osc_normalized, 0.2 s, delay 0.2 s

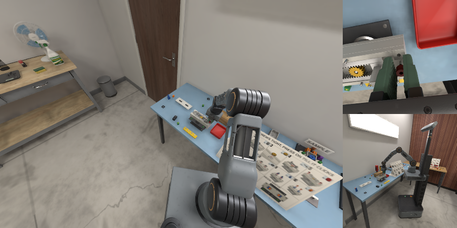R 556 -34 933, 0 0 -100, -58 -81 0, 13. Base. Camera 15 179 1617, 63 10 -77, 16 -99 0

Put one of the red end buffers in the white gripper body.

[0.000, 0.000, -0.027, 0.000, 0.000, 0.000, 1.00, 0.000, 0.000, 0.000]
